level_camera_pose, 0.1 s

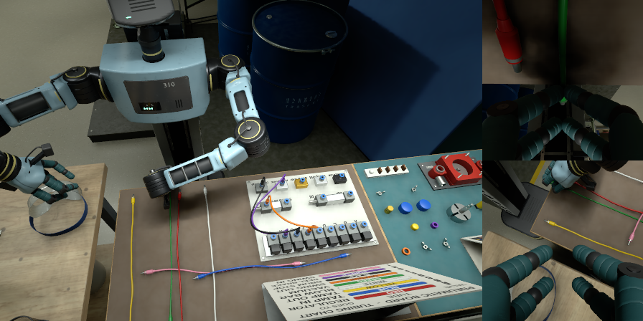R -436 648 368, 35 91 23, 56 0 -83, 18, tips 19 -17 131, 19 17 131, -19 17 131, -19 -17 131. L -241 897 540, -8 82 57, -99 0 -15, 0, tips 19 8 130, 19 -6 129, -19 -8 129, -19 7 129. Base. Camera 1786, 2 82 57, 100 -3 0
R391662342535591523556500417018t500500500i500500500m500500500r500500500 L440724385492582557401500485000t500500500i500500500m500500500r500500500 B500500500

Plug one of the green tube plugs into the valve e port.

R391662342535591523556500417019r500499500 L440724384490573568401500485017t500508501i500489502m500491502r500510502
